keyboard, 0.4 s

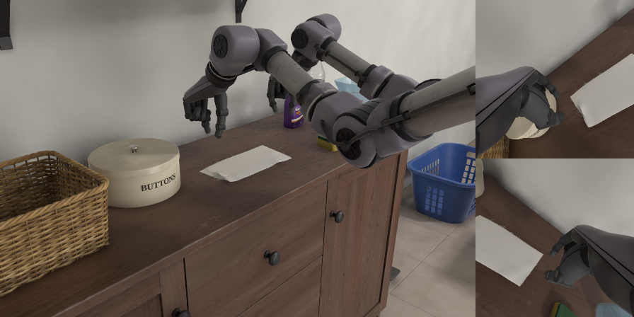R 115 321 1108, 3 100 -3, -70 4 71, 17, tips 15 24 125, 22 69 126, 5 44 74, -11 40 66, -27 38 60. L -66 322 937, 2 100 -3, 69 -4 -72, 17, tips 15 -24 124, 22 -69 125, 5 -43 74, -11 -40 66, -27 -38 59. Base. Camera 449, -1 39 92, 100 2 0

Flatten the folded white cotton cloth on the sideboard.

L> f10 w6 q2 j1 z10 thumb 0 8 0 index 1 -8 0
